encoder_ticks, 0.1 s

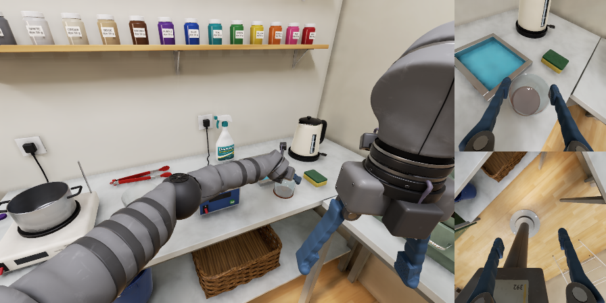R joints 111 33 -74 124 -104 127 -138, 327 -94 313, 0 0 -100, 17 -98 0, 124. L joints 81 3 -91 42 -135 44 -153, 862 -6 88, 74 -22 -64, -28 -96 0, 88. Camera 107 27 594, 84 26 -48, 30 -95 0
3314,2429,1204,3462,865,3488,474,124,2967,2084,1012,2521,515,2545,303,88

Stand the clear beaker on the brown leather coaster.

3314,2429,1204,3462,865,3488,474,124,2966,2084,1012,2519,515,2543,303,118
